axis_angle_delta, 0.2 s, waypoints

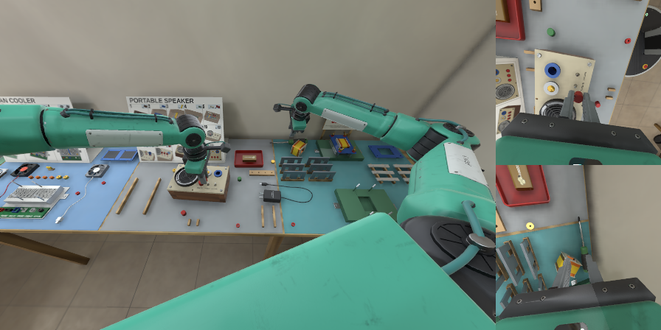R 642 -431 141, 35 -13 -93, 88 -30 37, 30. L 520 -4 128, 0 1 -100, -91 42 1, 17. Base. Head -20 49. Camera 129 -30 611, 62 -23 -75, -34 -94 0

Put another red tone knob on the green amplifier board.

right position: 0.0 0.0 0.0; rotation: -0.69 -0.69 0.21 0.2
left position: 0.3 -1.1 -0.1; rotation: -1.00 0.00 -0.03 0.7; gripper: 0.8
base: 0.0 0.0 0.0
head: -0.1 0.0
